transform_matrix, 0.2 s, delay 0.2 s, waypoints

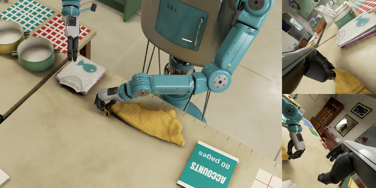R 451 -259 1004, 28 20 -94, 77 54 34, 52, tips 15 13 125, 21 80 126, 4 80 125. L 470 -101 821, 7 -13 -99, -47 87 -15, 0, tips 14 -37 125, 22 -49 125, 8 -50 125. Base. Camera 1328 477 2166, -57 -29 -77, -54 84 9
right matrix: -0.579 0.765 0.281 0.451 0.815 0.545 0.197 -0.259 -0.002 0.343 -0.939 1.004; gripper: 0.052; thumb: 0.015 0.013 0.125; index: 0.021 0.080 0.126; middle: 0.004 0.080 0.125
left matrix: -0.880 -0.470 0.067 0.470 -0.475 0.871 -0.129 -0.101 0.002 -0.145 -0.989 0.821; gripper: 0.000; thumb: 0.014 -0.037 0.125; index: 0.022 -0.049 0.125; middle: 0.008 -0.050 0.125
base: 0.000 0.000 0.000

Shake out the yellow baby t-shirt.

right matrix: -0.581 0.762 0.286 0.451 0.814 0.544 0.204 -0.259 0.000 0.351 -0.936 1.004; gripper: 0.051; middle: 0.004 0.081 0.125
left matrix: -0.880 -0.471 0.067 0.471 -0.475 0.871 -0.125 -0.102 0.001 -0.142 -0.990 0.820; gripper: 0.001; thumb: 0.018 -0.067 0.111; index: 0.019 -0.031 0.116; middle: 0.005 -0.041 0.120
base: 0.000 -0.001 0.000
